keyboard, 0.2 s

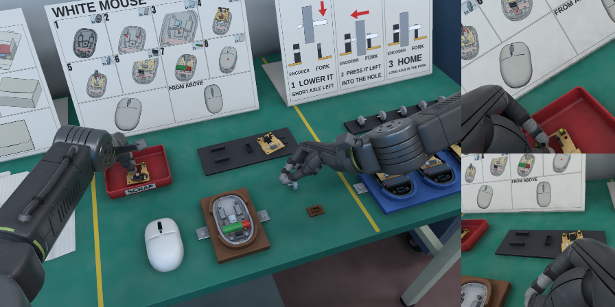R 88 529 417, -69 66 -30, -24 17 95, 0, tips 12 36 104, 15 43 105, 5 38 53, -9 36 47, -18 35 43. L -222 568 490, 20 98 8, 30 1 -95, 0, tips 13 -30 104, 14 -46 106, 6 -38 53, -9 -36 47, -18 -35 43. Camera 596, -2 74 67, 100 3 0

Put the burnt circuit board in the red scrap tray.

L> f3
